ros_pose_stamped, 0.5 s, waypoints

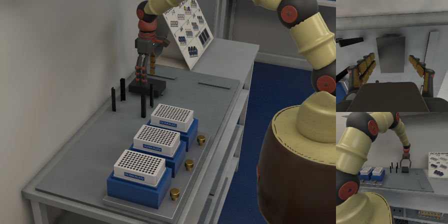R 634 -411 936, 0 1 -100, -25 -97 -1, 106. Base. Camera 443 1133 1752, 5 -84 -53, -100 -8 3
pose: {position: {x: 0.6344, y: -0.4112, z: 0.9362}, orientation: {x: -0.992, y: 0.127, z: 0.003, w: 0.007}}
gripper: {position: 0.1060}
base: {forward: 0.0000, left: 0.0000, turn_left: 0.000}

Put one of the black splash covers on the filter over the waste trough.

pose: {position: {x: 0.6342, y: -0.4117, z: 0.9329}, orientation: {x: -0.992, y: 0.128, z: 0.000, w: 0.005}}
base: {forward: -0.0005, left: -0.0005, turn_left: 0.000}
